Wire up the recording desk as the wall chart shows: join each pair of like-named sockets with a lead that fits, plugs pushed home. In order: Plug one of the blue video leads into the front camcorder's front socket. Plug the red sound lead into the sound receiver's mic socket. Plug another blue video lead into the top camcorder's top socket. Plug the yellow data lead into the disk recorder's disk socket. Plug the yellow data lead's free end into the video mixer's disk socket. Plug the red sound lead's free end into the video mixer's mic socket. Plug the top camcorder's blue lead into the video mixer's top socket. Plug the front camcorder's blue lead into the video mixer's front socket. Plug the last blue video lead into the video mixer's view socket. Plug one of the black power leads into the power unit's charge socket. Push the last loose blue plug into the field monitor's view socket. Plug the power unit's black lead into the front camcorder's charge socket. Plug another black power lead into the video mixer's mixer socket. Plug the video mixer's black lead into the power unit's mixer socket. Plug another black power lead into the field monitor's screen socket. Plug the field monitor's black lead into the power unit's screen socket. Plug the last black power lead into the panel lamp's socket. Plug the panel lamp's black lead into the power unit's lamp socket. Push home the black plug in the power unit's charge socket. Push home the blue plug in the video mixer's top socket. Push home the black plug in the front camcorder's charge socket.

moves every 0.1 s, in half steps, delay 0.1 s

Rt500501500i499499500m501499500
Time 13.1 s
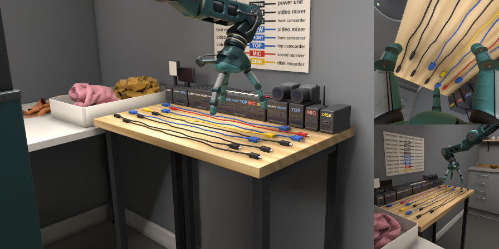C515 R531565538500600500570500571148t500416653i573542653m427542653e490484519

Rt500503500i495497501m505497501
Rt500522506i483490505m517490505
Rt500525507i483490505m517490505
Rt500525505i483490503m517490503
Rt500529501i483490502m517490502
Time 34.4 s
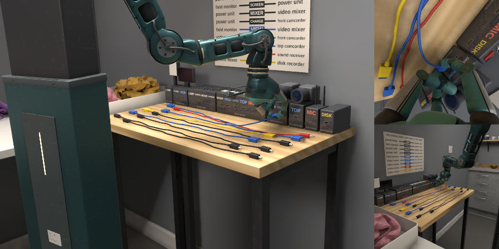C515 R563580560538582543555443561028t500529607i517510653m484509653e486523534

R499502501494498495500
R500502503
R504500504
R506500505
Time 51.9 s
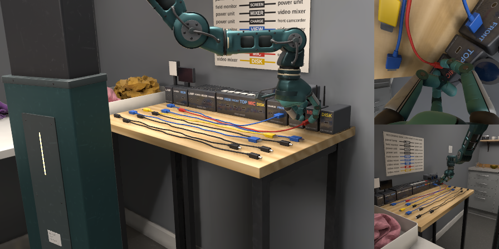C515 R582580543541582539560443556026t500529604i515509653m484509653e504513529

R500500500t500501502
R499500499
R491502495501500499500
R484506488501502499500
R482510487501504499500
R485512490
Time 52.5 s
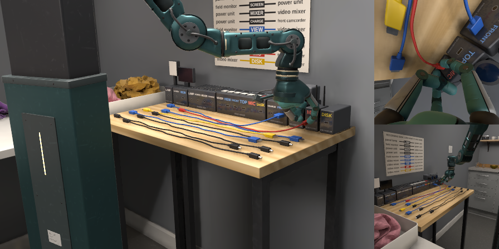C515 R581581542542582539560443556027t500530606i515509653m484509653e501514529

hold
hold
hold
Ri494496500m507496500
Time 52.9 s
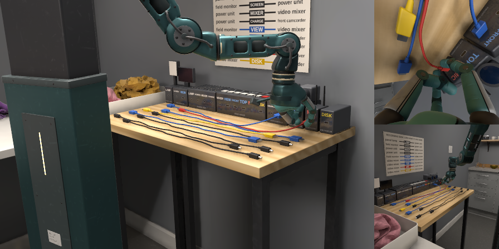C515 R579582541543582539561442555027t500530606i515509653m484509653e499516528

hold
R499500499
hold
Ri497498498m503498498
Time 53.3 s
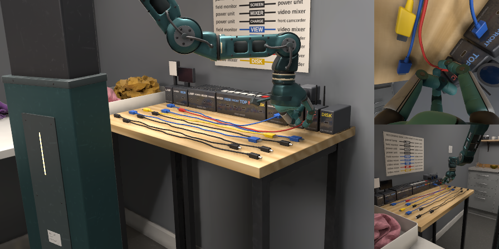C515 R579582541543582539561442555020t500530606i511506653m489506653e499516528

Ri496497497m505497497
Ri494497496m506497496
Ri494496496m506496496
Rt500499498i493496496m507496496
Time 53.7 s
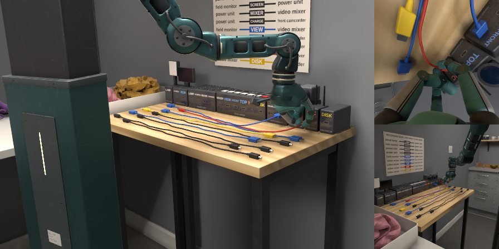C515 R579583541543582539561442555018t500530607i510506653m490505653e499516528

Rt500499497i492496496
hold
hold
R504500501
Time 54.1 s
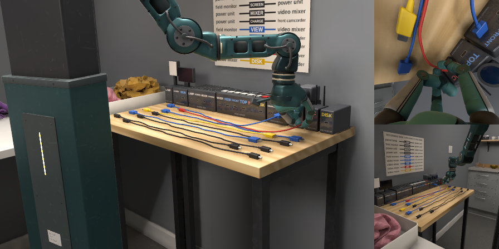C515 R578583540543582539561442555017t500529604i509505652m491505652e499516528

R509500505
R512496508
R515492510
R518490513t500501503i500500501m501500501
